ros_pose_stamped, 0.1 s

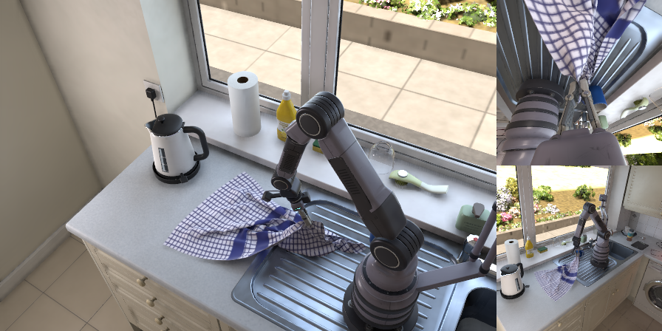R 252 137 158, -9 -31 -95, 98 -21 -2, 2. Camera -561 414 1272, 69 -10 -71, -22 -97 -7
pose: {position: {x: 0.2525, y: 0.1366, z: 0.1576}, orientation: {x: 0.767, y: 0.620, z: -0.133, w: 0.096}}
gripper: {position: 0.0025}

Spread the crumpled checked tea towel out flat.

pose: {position: {x: 0.2652, y: 0.1452, z: 0.2095}, orientation: {x: 0.792, y: 0.596, z: -0.114, w: 0.075}}
gripper: {position: 0.0048}
